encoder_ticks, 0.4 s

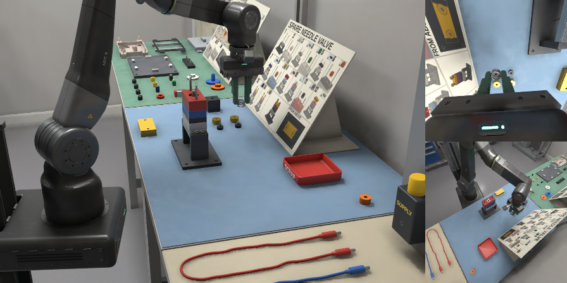R joints -35 28 79 0 72 -66, 496 230 101, 0 0 -100, -98 -20 0, 22. Torso joints 380. Base. Camera 363 -1150 598, 3 91 -41, 100 -4 -1
1646,2371,2951,2049,2872,1296,22,380,0,0,2048

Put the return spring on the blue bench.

1644,2418,2995,2049,2778,1297,20,380,0,0,2048
